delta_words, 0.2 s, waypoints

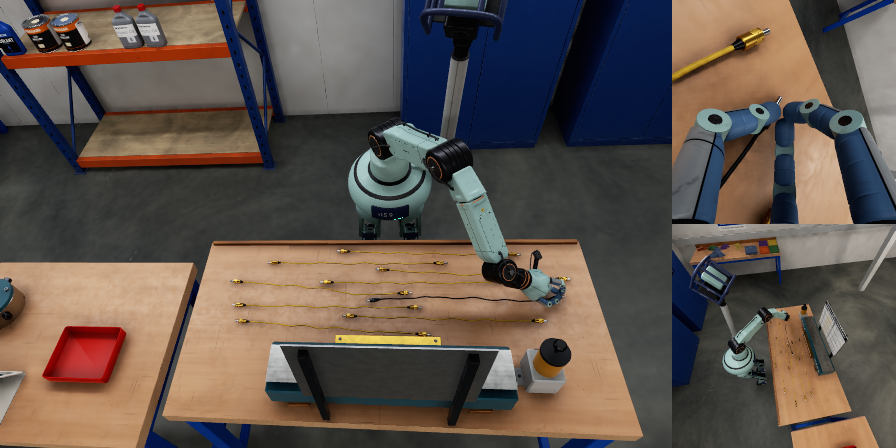R 564 1277 700, 81 59 0, 29 -40 -87, 4, tips 0 -12 145, 8 3 144, -7 5 144. Base. Camera 1310, -8 78 62, 100 10 0

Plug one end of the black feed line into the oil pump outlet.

R right 3 up 7 tipleft 9 open 28t500487502i513509502m486507503 B500500500
